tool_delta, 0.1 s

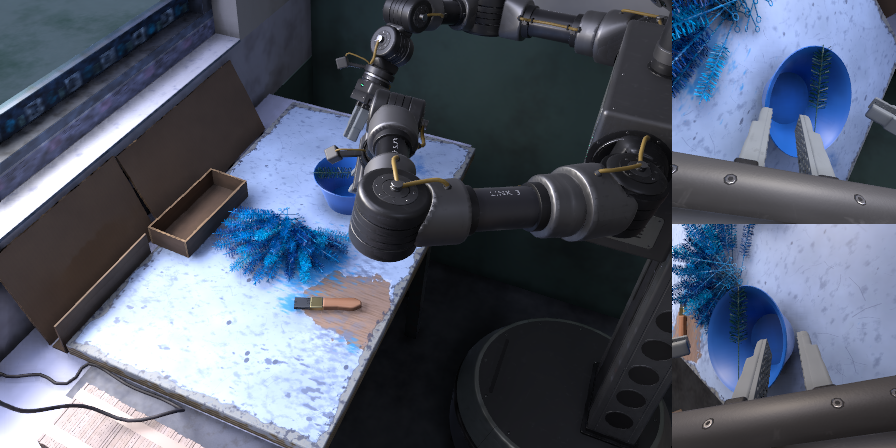R 37 844 1214, -42 77 -48, -23 42 88, 28. L 44 836 1039, -26 83 49, 16 -46 87, 25. Camera 955, 0 68 74, 100 0 0

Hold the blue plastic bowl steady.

R501499531501499498500 L475537505502502487500
